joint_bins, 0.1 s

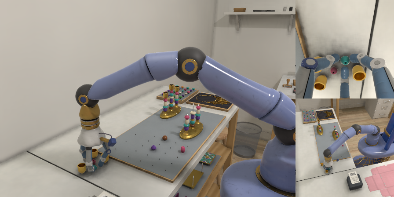R joints -19 55 4 61 -4 64 -36, 622 221 843, 0 0 -100, 51 86 0, 25, tips 0 -21 146, 17 10 146, -18 10 146. Torso joints 479. Base. Camera 92 715 1330, 50 -80 -33, -85 -53 0

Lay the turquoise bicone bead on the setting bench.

129 125 128 127 128 132 128 54 128 128 128 127 128 128 129 127 127 128 128 128 128
